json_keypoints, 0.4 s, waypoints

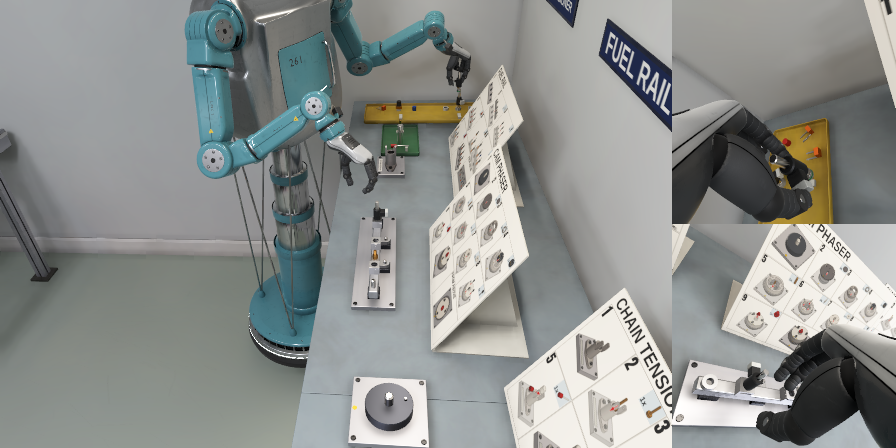R 399 -170 1024, 0 0 -100, 100 0 0, 37, tips 15 21 124, 21 73 125, 4 73 125. L 325 560 1038, 0 -3 -100, -45 -89 3, 21, tips 15 -19 124, 16 -66 125, 7 -45 62. Base. Camera 1034 -1084 1704, -50 64 -58, 81 58 -6
{"right": {"points": [398.7, -170.8, 1143.7, 370.4, -170.3, 1023.7, 426.9, -170.2, 1023.7], "thumb": [15.4, 21.1, 123.9], "index": [21.0, 72.6, 125.1], "middle": [4.1, 72.6, 125.3]}, "left": {"points": [324.3, 564.0, 1157.9, 315.4, 541.9, 1038.5, 333.8, 578.4, 1037.4], "thumb": [14.8, -19.5, 124.2], "index": [15.6, -66.0, 125.3], "middle": [6.7, -44.7, 62.3]}, "base": [0.0, 0.0, 0.000]}

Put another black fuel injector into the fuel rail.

{"right": {"points": [398.7, -170.5, 1143.7, 370.3, -170.0, 1023.7, 427.2, -169.9, 1023.7], "thumb": [15.5, 20.8, 123.9], "index": [21.0, 72.7, 125.1], "middle": [4.1, 72.8, 125.3]}, "left": {"points": [328.4, 482.3, 1158.2, 315.6, 469.4, 1038.9, 335.9, 484.8, 1037.8], "thumb": [17.3, -39.3, 120.1], "index": [18.2, -47.2, 119.4], "middle": [6.8, -44.8, 62.4]}, "base": [0.1, -0.2, 0.000]}
